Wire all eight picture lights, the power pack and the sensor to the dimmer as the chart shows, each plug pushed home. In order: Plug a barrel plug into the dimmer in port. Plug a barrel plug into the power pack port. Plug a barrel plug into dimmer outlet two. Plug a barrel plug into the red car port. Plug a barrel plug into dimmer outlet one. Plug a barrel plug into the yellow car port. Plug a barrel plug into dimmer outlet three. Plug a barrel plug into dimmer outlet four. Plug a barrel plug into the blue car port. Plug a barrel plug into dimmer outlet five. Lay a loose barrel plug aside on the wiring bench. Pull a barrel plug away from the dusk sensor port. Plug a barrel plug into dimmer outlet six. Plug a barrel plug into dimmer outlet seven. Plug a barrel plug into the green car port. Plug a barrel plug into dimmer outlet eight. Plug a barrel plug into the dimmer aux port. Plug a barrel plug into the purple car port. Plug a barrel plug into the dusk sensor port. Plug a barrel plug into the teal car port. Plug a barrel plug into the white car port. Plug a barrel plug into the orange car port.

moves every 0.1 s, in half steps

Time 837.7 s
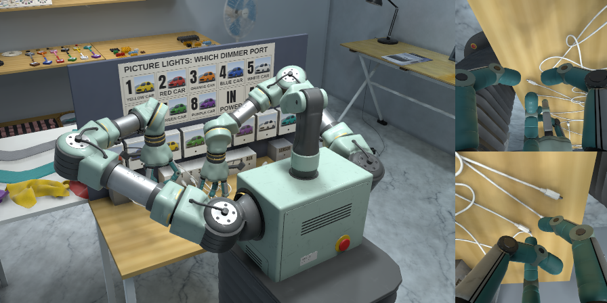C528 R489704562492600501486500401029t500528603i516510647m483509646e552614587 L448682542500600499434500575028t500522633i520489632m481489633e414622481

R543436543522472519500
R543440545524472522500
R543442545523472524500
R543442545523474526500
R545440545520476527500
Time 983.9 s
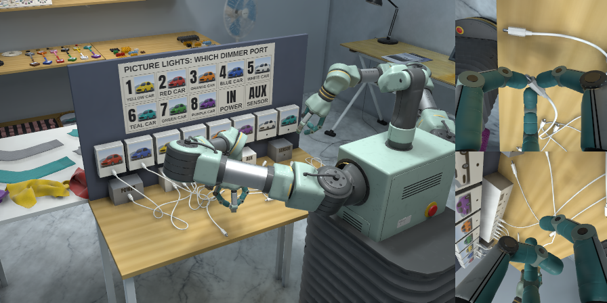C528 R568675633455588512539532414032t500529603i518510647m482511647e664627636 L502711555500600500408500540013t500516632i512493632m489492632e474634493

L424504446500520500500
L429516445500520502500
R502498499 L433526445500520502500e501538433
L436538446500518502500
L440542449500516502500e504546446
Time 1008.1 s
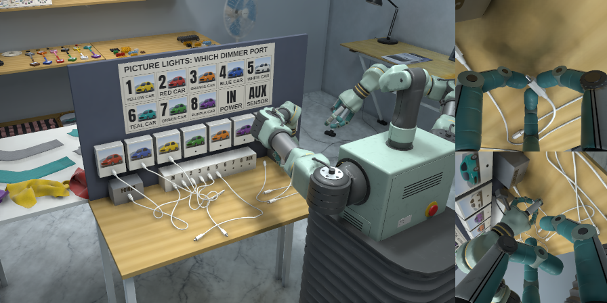C528 R596675650439579508536537414031t500528602i519511647m482510646e700639628 L556723642500600499598500520014t500516632i512493632m488493632e531648577

hold
L502480490500498500500
L504460482
L504436472500494500500
L502422464500492500500
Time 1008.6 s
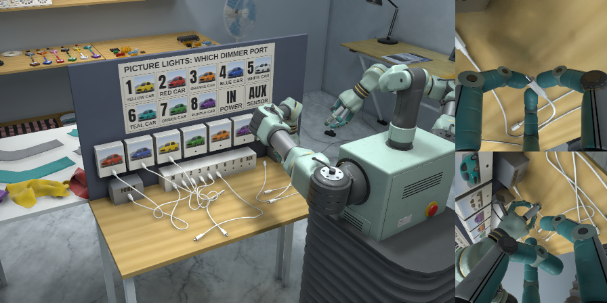C528 R596676650439579508536536414031t500528602i519511647m482510646e700639628 L557718640500600499598500522014t500516632i512493632m488493632e529643576

L500416457500488500500
L496414454500484500500
L488418452500480500500
L482420453500476500500
L474424451500470500500
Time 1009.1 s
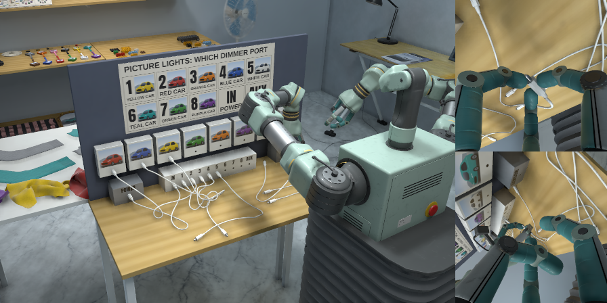C528 R596675650439579508536537414031t500528602i519511647m482510646e700640628 L555699630500600500594500534014t500516632i512493632m488493632e521629569

L469426450498466500500
L463430446498464500500
L461436446498462500500
L459444445500462500500
L457450445500460500500
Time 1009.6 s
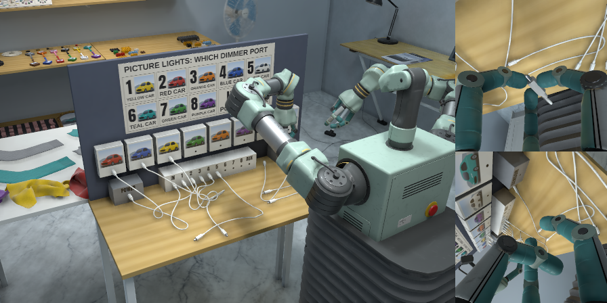C528 R596675650439579508536537414031t500528602i519511647m482510646e700640628 L548684619500600500581500559014t500516632i512493632m488493632e511619559

L455460445500460500500
L455466445500460500500
L455474445498460500500
L453476444498460500500
L454480442500460500500t500497498m500502500
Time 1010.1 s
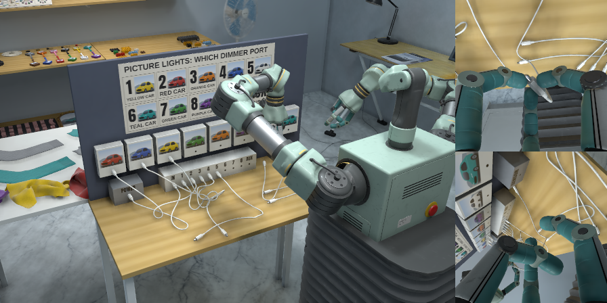C528 R596675650439579508536537414031t500528602i519511647m482510646e700640628 L538677607500600500558500581014t500516632i512493632m488493632e501614547

L452480442500462502500
L454482442500462502500
L453482444498462500500
L451484444500460500500
L450486443500460500500
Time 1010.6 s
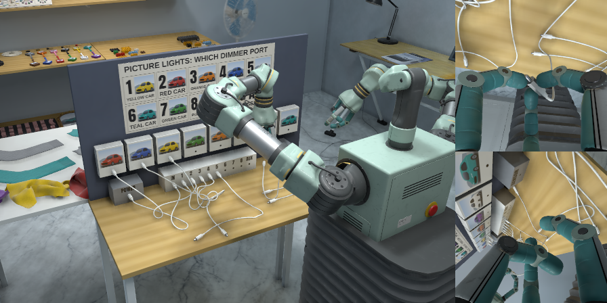C528 R596675650439579508536537414031t500528602i519511647m482510646e700640628 L527674595500600500531500595014t500516632i512493632m488493632e492613533

L448488441500460500500
L446488440500462500500
L444490440500460500500
L444492440500460500500
L443494437500460500500
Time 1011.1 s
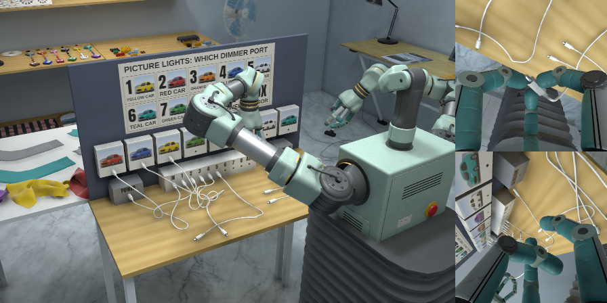C528 R596675650439579508536537414031t500528602i519511647m482510646e700640628 L515672582500600500500500600014t500516632i512493632m488493632e485614518

L441498437498462501500
L437504434498462501500
L437512434500462500500
L437520434500464500500
L437526436500466500500
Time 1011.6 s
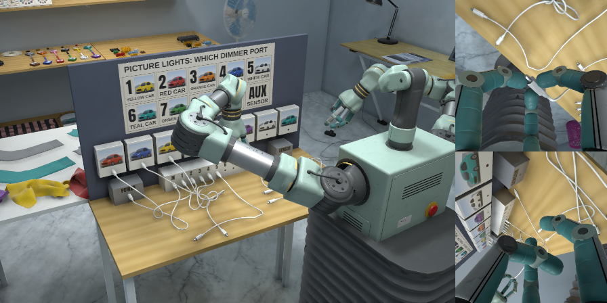C528 R596675650439579508536537414031t500528602i519511647m482510646e700640628 L501674567500600500470500595014t500516632i512493632m488493632e479618500

L438530439500468502500
R500498498 L440534439500468502500
L442538441500470502500
L444540442500472500500
L452536450500476500500
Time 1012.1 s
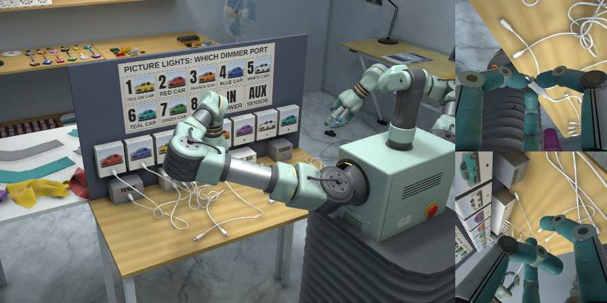C528 R596675649439579508536537414031t500528602i519511647m482510646e700640628 L487682554500600500448500585014t500516632i512493632m488493632e476627484

L462528460500482500500
L477516476500488502500
hold
hold
hold
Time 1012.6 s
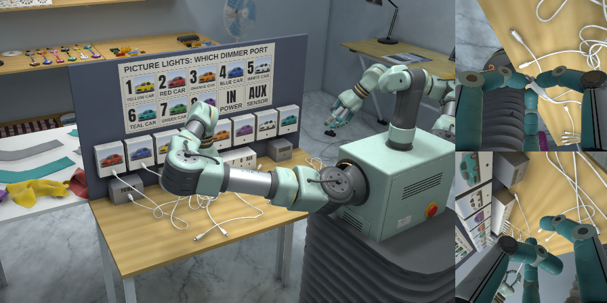C528 R596675649439579508536537414031t500528602i519511647m482510646e700640628 L482686549499600500440500580014t500516632i512493632m488493632e476631479

hold
hold
hold
L502496500
hold
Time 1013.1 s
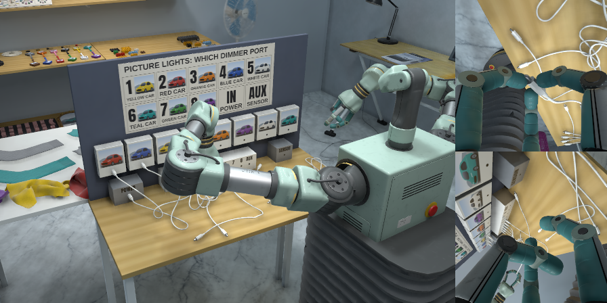C528 R596675649439579508536537414031t500528602i519511647m482510646e700640628 L482686549499600499440500580014t500516632i512493632m488493632e476631479

hold
L502498499
hold
hold
L490502490500498500500
L476506478500496500500
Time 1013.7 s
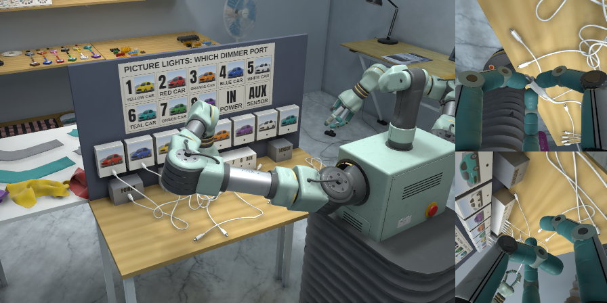C528 R596675649439579508536537414031t500528602i519511647m482510646e700640628 L482686549499600499440500580014t500516632i512493632m488493632e476631479

L461514464500492498500
L455520457500490500500
L450528451500490500500
L449534453500490500500
L450538458500490500500
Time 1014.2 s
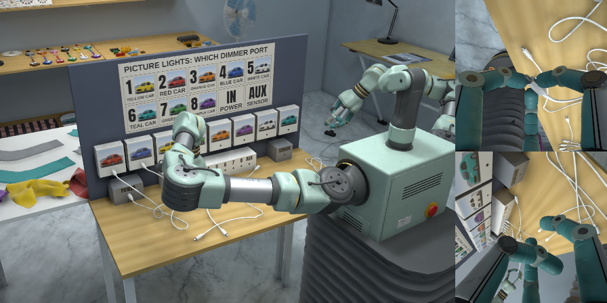C528 R596675649439579508536537414031t500528602i519511647m482510646e700640628 L472692540500600499435500576014t500516632i512493632m487493632e476637470

L451542462500490500500
L454546467500492502500
L458552470500492502500
L461554473500494502500e503514488
L465558475500494500500
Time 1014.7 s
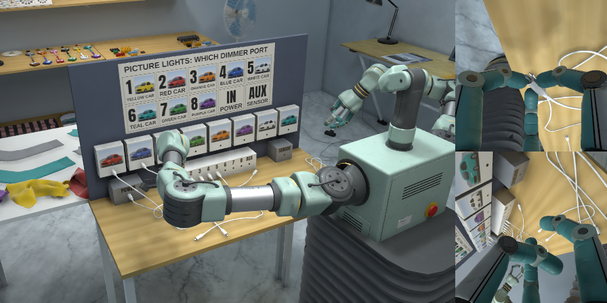C528 R596675649439579508536537414031t500528602i519511647m482510646e700640628 L461703532500600499430501571014t500516632i512493632m487493632e477643464

L468560478502496500500
L473562482502496500500
L479556485500496502500
L486544489
L493524494
